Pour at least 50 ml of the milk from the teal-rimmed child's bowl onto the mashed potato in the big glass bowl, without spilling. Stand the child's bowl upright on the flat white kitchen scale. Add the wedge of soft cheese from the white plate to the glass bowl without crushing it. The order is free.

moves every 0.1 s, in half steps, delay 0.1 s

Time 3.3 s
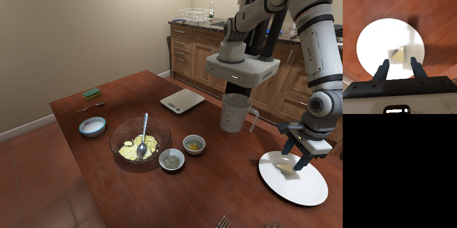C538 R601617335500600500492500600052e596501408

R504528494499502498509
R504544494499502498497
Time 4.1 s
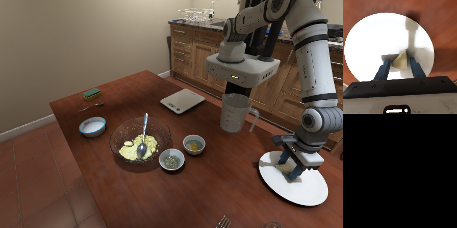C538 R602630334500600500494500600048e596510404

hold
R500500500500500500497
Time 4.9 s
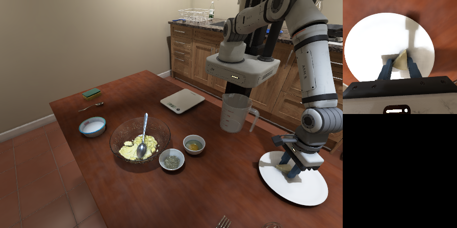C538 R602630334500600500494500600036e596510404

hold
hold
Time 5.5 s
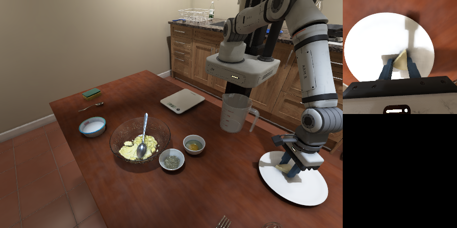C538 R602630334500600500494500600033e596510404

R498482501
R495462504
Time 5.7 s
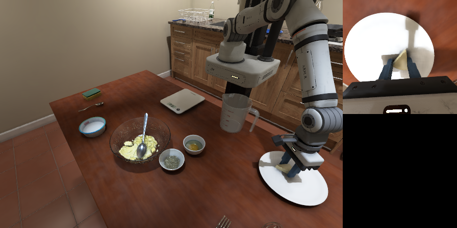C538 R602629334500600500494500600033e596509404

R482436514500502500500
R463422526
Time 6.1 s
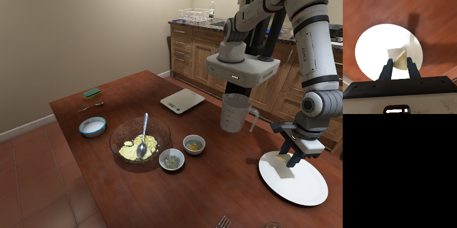C538 R597616337500600500495500600033e594500408

R408466566500510500500
R404482570500508500500
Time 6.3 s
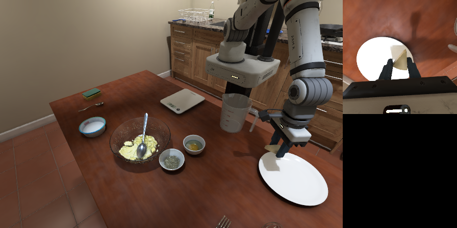C538 R588612343500600499498501600033e590492412

R402492571502510499500
R402494571503510501500
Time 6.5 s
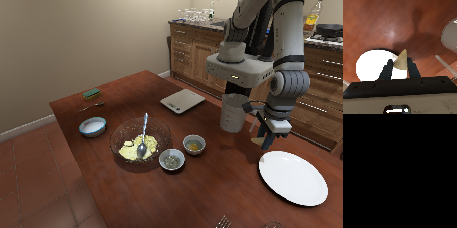C538 R578610350501600499501501600033e584487416

R402494571501510502500
R402494571501508502500
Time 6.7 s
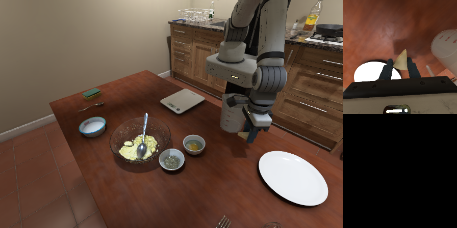C538 R568610357500600500505500600033e579484419

R398494566500510500500
R394494557500510500500
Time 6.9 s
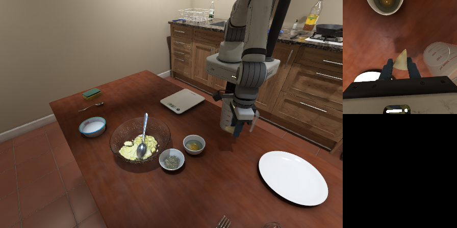C538 R558609364500600499508501600033e573480423

R389492546501510502500
R385494537503510501500
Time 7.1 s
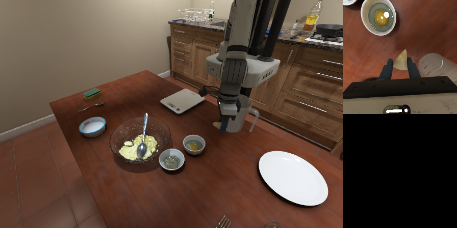C538 R547608369501600499512501599033e567479426

R381494521503510501500
R379496511500510500500
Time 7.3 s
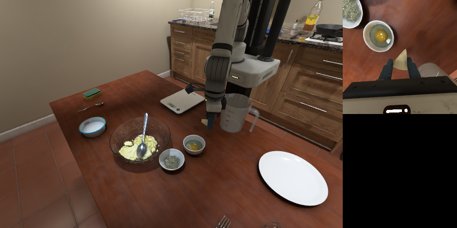C538 R536608373501600500515500599033e561479428

R379494500500508500500
R378494494501510502500
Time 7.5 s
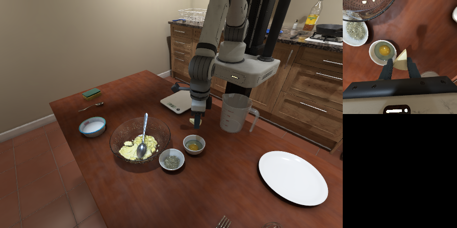C538 R523607373501600500519500598033e555481430

R379494490501510502500
R381494489501510502500
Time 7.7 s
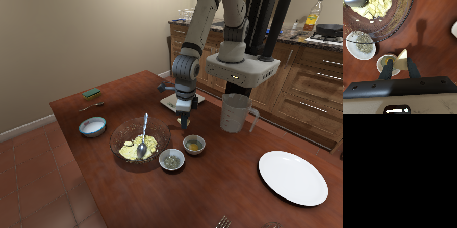C538 R511607372500600500522500598033e549484430

R381494489500510500500
R381496489498510501500
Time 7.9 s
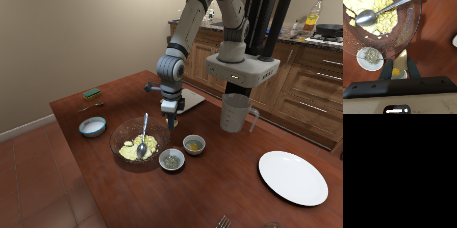C538 R499606371501600500525500597033e543488430

R378496488499510503500
R379496490501508502500
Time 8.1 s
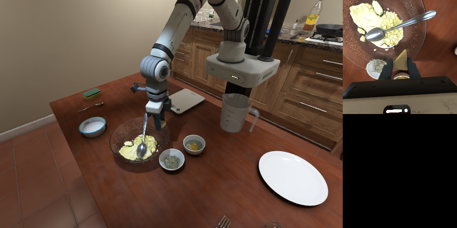C538 R487606369501600500529500596033e536494430

R385500489501506502500
R397508491498504501500
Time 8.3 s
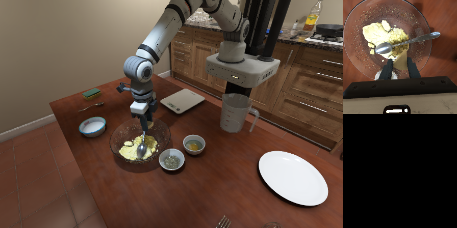C538 R475605368501600500531499595033e531501430

R426514494498504501500
R454516498
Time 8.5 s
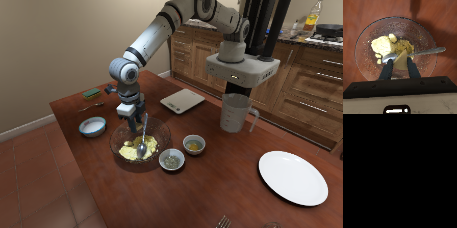C538 R465606367501600500532500595033e525510429

R481510497
R493504499
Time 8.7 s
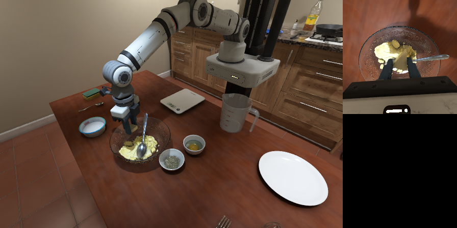C538 R461608367501600500533500594033e522516429

hold
hold
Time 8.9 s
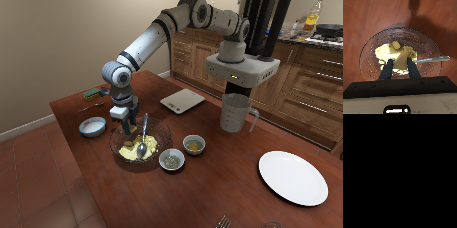C538 R461609367500600500533500594033e522517429

hold
R503510501
R505526502
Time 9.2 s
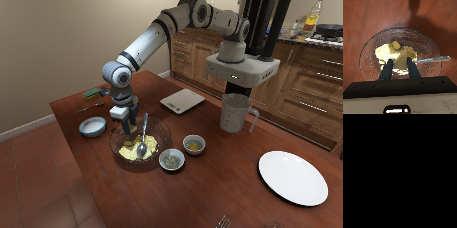C538 R461609367500600500533500594033e522517429

R505548502501498502500
R503560503
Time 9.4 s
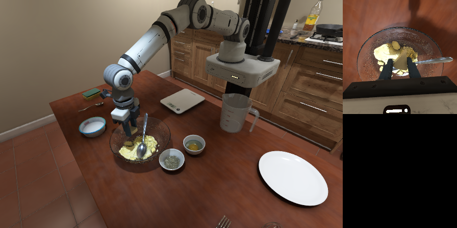C538 R461612367500600500533500594033e522518429

R503560503
R501550502
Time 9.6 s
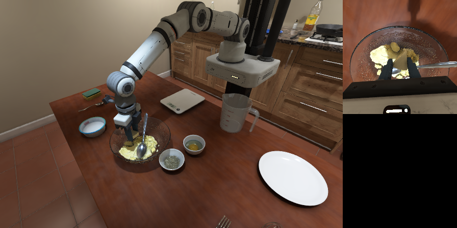C538 R462619367500600500532500595033e521521428

R500536500
R500526500500500500510
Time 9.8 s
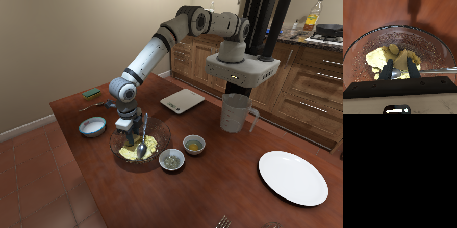C538 R462623367500600500532500595033e521524427

hold
hold
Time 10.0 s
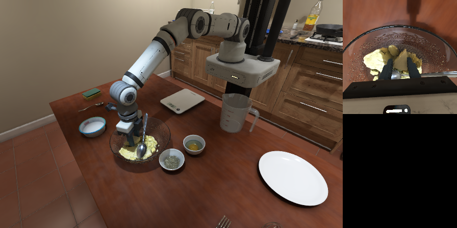C538 R462626367500600500532500595038e521526427

hold
hold
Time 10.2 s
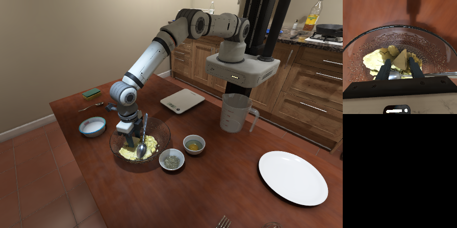C538 R462626367500600500532500595043e520526427

R500500500
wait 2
R500496500
R501482502
R497462503
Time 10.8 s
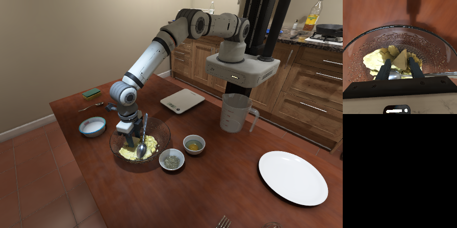C538 R462625367500600500532500595043e520526427

R488436514
R476418525498502501500
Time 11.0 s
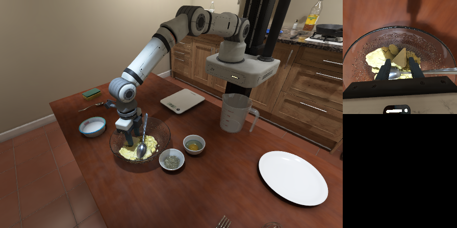C538 R461621367499600500532500595043e521524428

R457418544493506503500
R440432559486508504500
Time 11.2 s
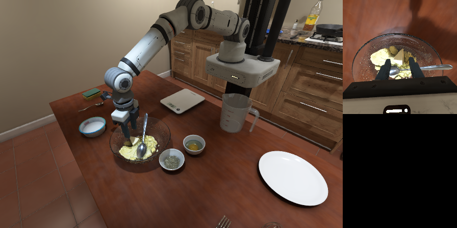C538 R458612370499600499533501594043e521519430

R425458574483510505500
R419478581482510508500
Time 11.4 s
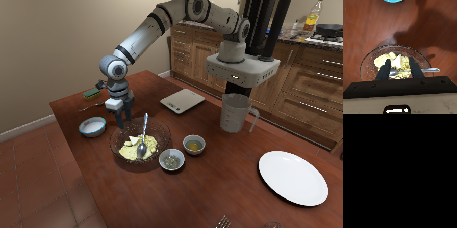C538 R451606377497600493536507593043e519512435

R417494582480510508500
R417496582480510510500
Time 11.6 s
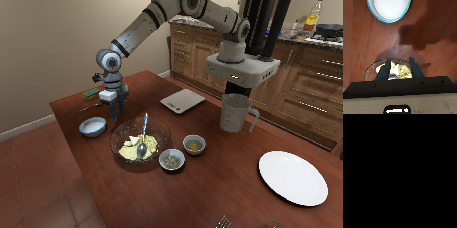C538 R443605385494599487539514591043e516508441

R415504583480512510500
R416508578482512510500
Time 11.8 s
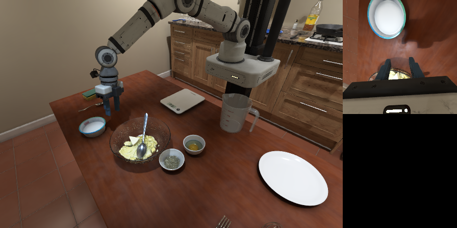C538 R434605393491598480542522588043e512507447

R418522569484510509500
R427536554488506507500
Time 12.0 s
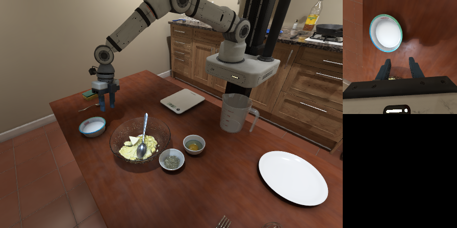C538 R426606401487596475545529585043e508507453

R451544529493504505500
R473536509
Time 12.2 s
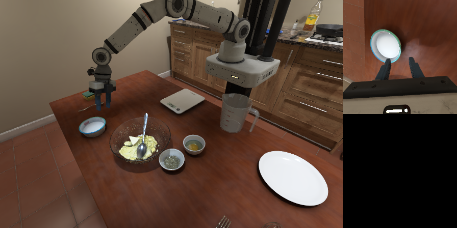C538 R419610405484594471546533583043e504512457

R492520497498500501500
R497506499
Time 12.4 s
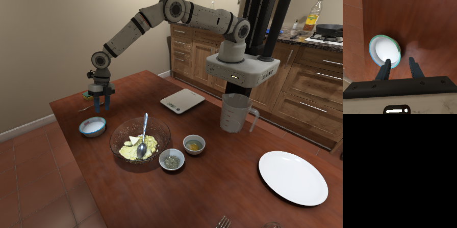C538 R417613405484594471546533582043e502516458

hold
hold
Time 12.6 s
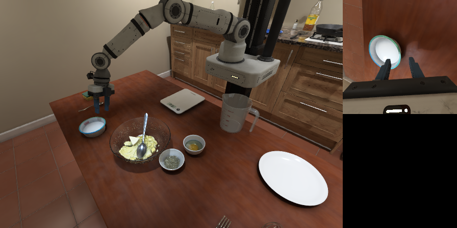C538 R417614405484594470546534582043e502517458

hold
R497514497500500500492
R493530494
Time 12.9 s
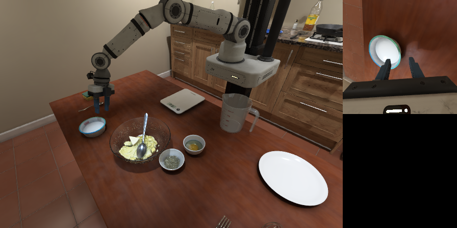C538 R417614405484594470546534582043e502517458

R491550489501500502500
R489554485
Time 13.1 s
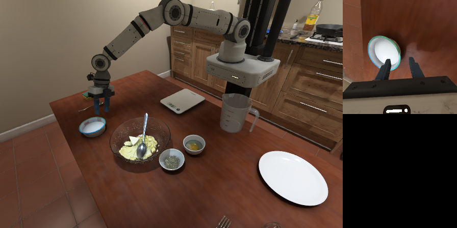C538 R416616405484594470546534582040e501520457

R492546486
R494532490
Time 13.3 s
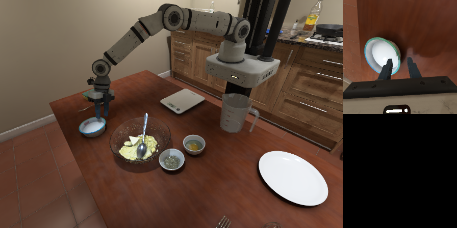C538 R415622403483594470545534582035e500525456

R496516495
hold
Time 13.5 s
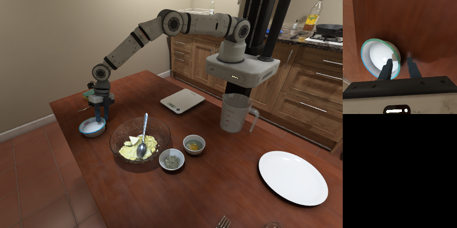C538 R414626402483594470545534582035e500529455

hold
R500498500500502500464
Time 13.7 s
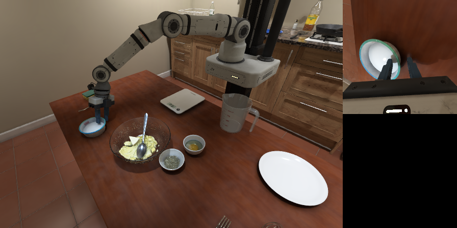C538 R414627402483594470545534582035e500531455

hold
R500498500500500500500
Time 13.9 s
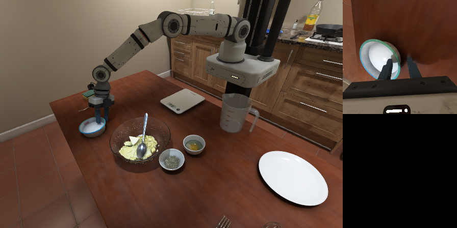C538 R414627402483594471546534582034e500531455

hold
hold
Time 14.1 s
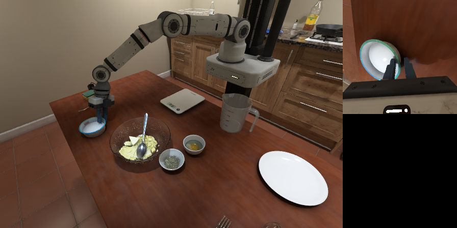C538 R414626402483594471546534582016e500531455

hold
hold
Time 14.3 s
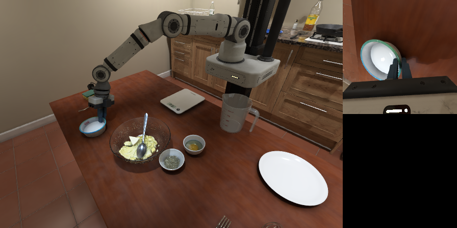C538 R414626402483594470546534582008e500531455

hold
hold
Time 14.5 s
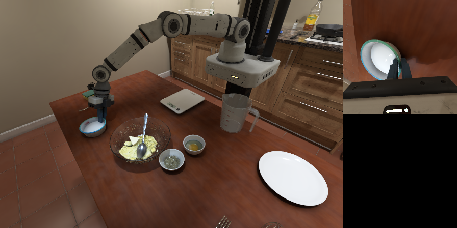C538 R414626402483594470546534582007e500531455

hold
hold
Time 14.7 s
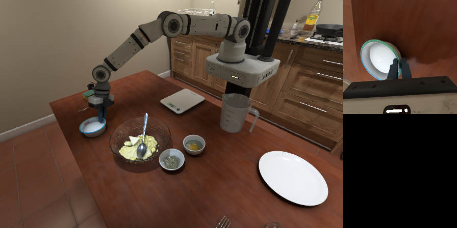C538 R414626402483594470546534582007e500531455

hold
hold
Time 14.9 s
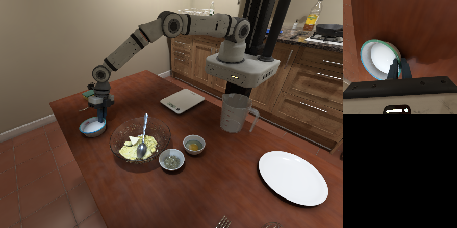C538 R414626402483594470546534582007e500531455

hold
hold
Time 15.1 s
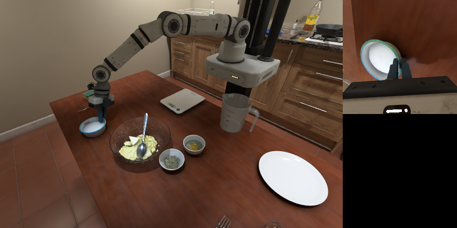C538 R414626402483594470546534582007e500531455

hold
hold
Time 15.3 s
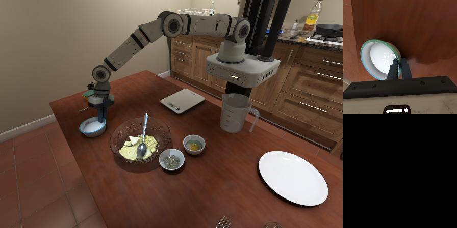C538 R414626402483594470546534582007e500531455

R502490499
R502476499
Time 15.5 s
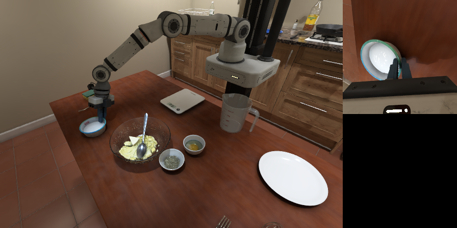C538 R414626402483594470546534582007e500531455

R504454498500498500500
R508438499500494500500
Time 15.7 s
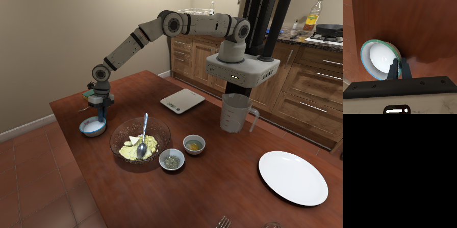C538 R414625402483594471546534582007e500529455

R523422497503488501500
R539414495504480500500
